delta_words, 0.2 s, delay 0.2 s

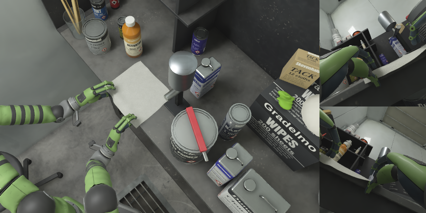R -117 1182 428, 66 24 71, 17 -97 18, 45, tips 15 11 146, 23 70 144, 6 71 144. L -223 1182 570, 75 48 45, -41 88 -25, 44, tips 15 -11 147, 23 -70 144, 6 -71 144. Camera 1182, 0 92 39, 100 0 0

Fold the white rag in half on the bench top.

R right 0 close 8t500505500i500495500m500495500 L left 2 up 1 near 2 tipaway 0 close 7t500496500i500505500m500505500
